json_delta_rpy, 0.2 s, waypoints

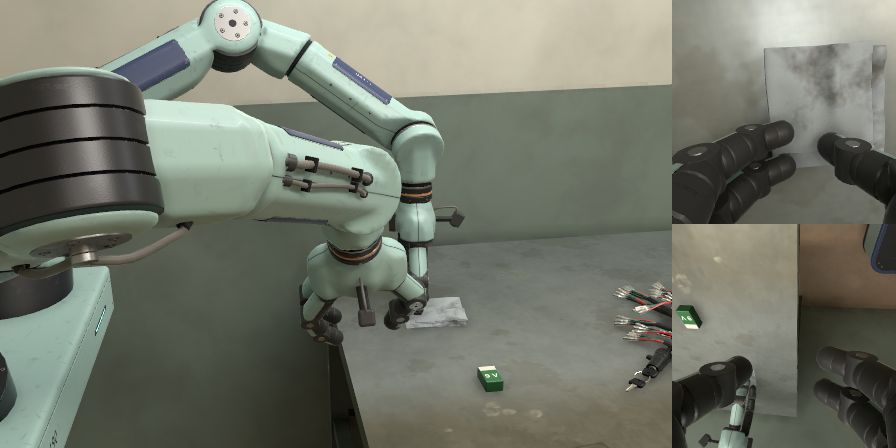R 550 -53 162, 12 58 -81, -99 10 -7, 53, tips 0 -38 177, 15 37 178, -15 37 178. L 698 319 22, 0 -5 -100, -10 -99 5, 18, tips 0 40 176, 15 -1 175, -15 -1 175. Camera 424 -954 606, 10 94 -32, 99 -11 -3

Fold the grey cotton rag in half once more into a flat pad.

{"right": {"position": {"x": -23.2, "y": -28.5, "z": 6.9}, "rotation": {"roll": 0.1, "pitch": 0.5, "yaw": 0.4}, "grip": 0.34, "thumb": {"thumb_x": 0.0, "thumb_y": 0.3, "thumb_z": -0.1}, "index": {"index_x": 0.0, "index_y": -0.3, "index_z": -0.1}, "middle": {"middle_x": 0.0, "middle_y": 0.1, "middle_z": -0.1}}, "left": {"position": {"x": 0.0, "y": 0.5, "z": -1.0}, "rotation": {"roll": 0.1, "pitch": 0.0, "yaw": 0.0}, "thumb": {"thumb_x": 0.0, "thumb_y": 0.2, "thumb_z": 0.1}, "index": {"index_x": 0.0, "index_y": -0.8, "index_z": -0.1}, "middle": {"middle_x": 0.0, "middle_y": -0.3, "middle_z": 0.2}}}
